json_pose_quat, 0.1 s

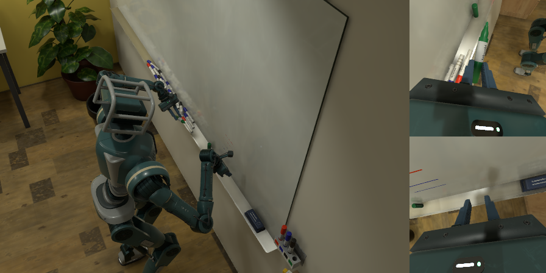R 474 -141 920, 55 1 -83, -1 -100 -2, 31. L 432 378 861, 31 -59 -74, -95 -16 -26, 18. Base. Camera -232 -1250 2519, 32 62 -72, 90 -44 2
{"right": {"position": [0.474, -0.141, 0.920], "rotation": [0.007, -0.957, 0.005, -0.289], "gripper": 0.031}, "left": {"position": [0.432, 0.378, 0.861], "rotation": [0.121, 0.684, -0.635, 0.338], "gripper": 0.018}, "base": [0.000, 0.000, 0.000]}

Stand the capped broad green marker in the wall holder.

{"right": {"position": [0.479, -0.071, 0.902], "rotation": [0.007, -0.957, 0.004, -0.289]}, "left": {"gripper": 0.000}}
